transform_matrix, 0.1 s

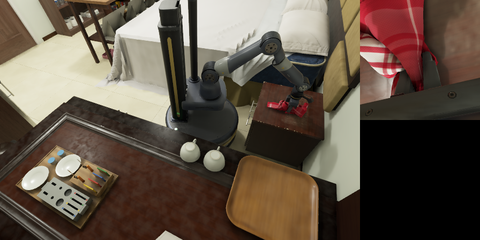R 595 -67 16, 1 1 -100, -33 -95 -1, 11. Base. Camera 33 -1028 996, -13 64 -75, 99 11 -8
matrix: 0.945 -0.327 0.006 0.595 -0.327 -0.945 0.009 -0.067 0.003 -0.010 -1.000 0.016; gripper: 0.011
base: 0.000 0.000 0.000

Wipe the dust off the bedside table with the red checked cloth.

matrix: 0.946 -0.326 0.002 0.574 -0.326 -0.946 0.003 -0.119 0.001 -0.003 -1.000 0.015; gripper: 0.006
